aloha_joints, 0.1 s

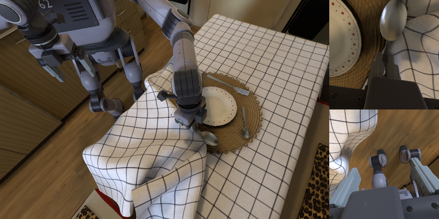R joints 99 0 -83 82 -82 99 -98, 401 47 194, 0 0 -100, 0 -100 0, 94. L joints 69 34 -50 53 52 -94 52, 601 397 60, 12 11 -99, 68 -73 0, 9. Torso joints 305. Camera 787 311 538, -49 0 -87, 16 98 -8
[1.197, 0.598, -0.873, 0.928, 0.901, -1.642, 0.910, 0.09, 1.728, 0.005, -1.443, 1.423, -1.433, 1.719, -1.703, 1.00, 0.305]

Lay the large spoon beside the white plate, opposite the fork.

[1.188, 0.599, -0.871, 0.889, 0.887, -1.612, 0.906, 0.01, 1.728, 0.004, -1.443, 1.423, -1.433, 1.720, -1.703, 1.00, 0.305]
